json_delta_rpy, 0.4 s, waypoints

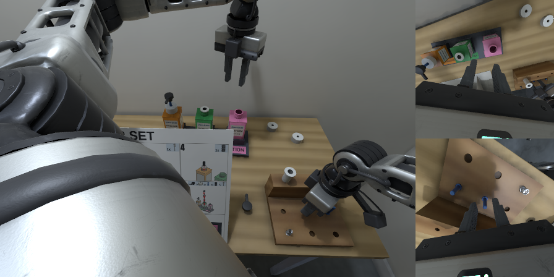R 417 45 51, 0 0 -100, -100 0 0, 30. L 439 381 254, -1 0 -100, 35 -94 0, 32. Base. Head 52 49. Camera 89 61 536, 41 52 -75, 78 -62 0

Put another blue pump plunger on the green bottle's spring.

{"right": {"position": {"x": -0.1, "y": 0.1, "z": -0.2}, "rotation": {"roll": -0.2, "pitch": -0.6, "yaw": 0.1}, "grip": 0.00}, "left": {"position": {"x": -1.0, "y": 0.4, "z": -0.5}, "rotation": {"roll": -0.1, "pitch": -0.2, "yaw": 0.0}}, "base": {"forward": -1.2, "left": 0.0, "turn_left": 0.0}, "head": {"pan": -0.1, "tilt": -0.1}}
